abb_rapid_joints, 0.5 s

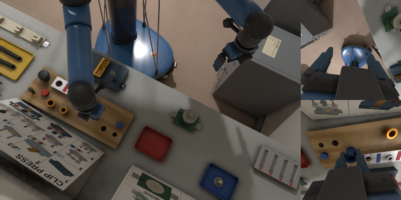R joints 14 18 72 0 -90 32, 533 -331 80, 0 0 -100, -72 -69 0, 29. L joints -4 21 90 0 -111 4, 554 186 203, 0 0 -100, 0 -100 0, 94. Torso joints 830. Base. Camera 812 -277 1011, -26 17 -95, 36 93 7
T_ROB_R: MoveAbsJ [14.3,18.3,71.6,0.0,-89.8,31.9], vmax, fine, tool0;
T_ROB_R: g_MoveTo 28.9;
T_ROB_L: MoveAbsJ [-3.5,20.9,89.9,0.0,-110.8,3.5], vmax, fine, tool0;
T_ROB_L: g_MoveTo 94.0;
Set_torso [830.1];
Set_base [0.0,0.0,0.0];

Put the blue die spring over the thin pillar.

T_ROB_R: MoveAbsJ [8.8,7.6,96.1,0.0,-103.7,18.5], vmax, fine, tool0;
T_ROB_R: g_MoveTo 20.4;
Set_base [0.1,0.0,0.0];
